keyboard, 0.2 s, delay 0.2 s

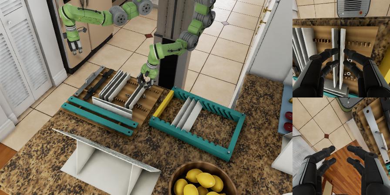R -409 918 1273, 0 100 0, 53 0 -85, 29, tips 18 -23 147, 18 23 147, -18 23 147, -18 -22 146. L 23 973 1048, -21 97 11, 88 24 -42, 11, tips 18 13 147, 18 -14 147, -18 -13 147, -18 13 147. Base. Camera 1053, 2 72 69, 100 -3 0

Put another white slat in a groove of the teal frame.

L> f11 s1 x1
